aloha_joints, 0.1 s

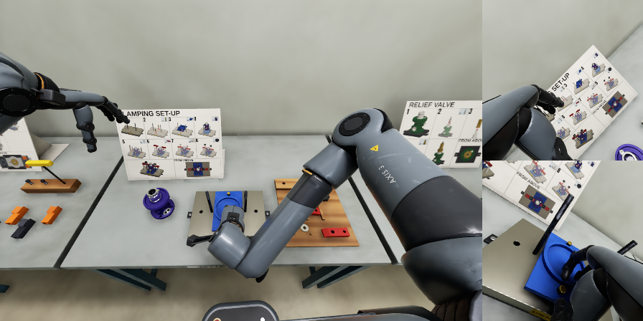R joints 85 29 -120 128 28 -87 150, 381 20 39, 6 4 -100, 98 -20 5, 15, tips 18 26 109, 26 69 109, 6 45 63, -14 42 57. L joints 17 81 6 127 78 -80 29, 522 318 345, 0 0 -100, -98 22 0, 96, tips 17 13 122, 29 -106 123, 6 -107 125, -18 -107 121. Torso joints 735. Base. Head -4 47. Camera 130 -5 632, 68 -4 -73, -6 -100 0
[0.289, 1.406, 0.096, 2.210, 1.358, -1.396, 0.504, 1.00, 0.017, 0.013, 0.122, 0.029, -0.106, 0.123, 0.006, -0.107, 0.125, -0.018, -0.107, 0.121, 1.491, 0.498, -2.095, 2.242, 0.487, -1.513, 2.612, 0.15, 0.018, 0.026, 0.109, 0.026, 0.069, 0.109, 0.006, 0.045, 0.063, -0.014, 0.042, 0.057, 0.735, 0.000, 0.000, 0.000, -0.064, 0.819]

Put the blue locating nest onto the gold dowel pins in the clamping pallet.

[0.289, 1.407, 0.099, 2.210, 1.360, -1.398, 0.503, 1.00, 0.017, 0.013, 0.122, 0.029, -0.106, 0.123, 0.006, -0.107, 0.125, -0.018, -0.107, 0.121, 1.439, 0.499, -2.089, 2.223, 0.432, -1.544, 2.598, 0.00, 0.023, 0.049, 0.096, 0.024, 0.047, 0.096, 0.006, 0.045, 0.063, -0.013, 0.042, 0.057, 0.734, 0.000, 0.000, 0.000, -0.065, 0.819]
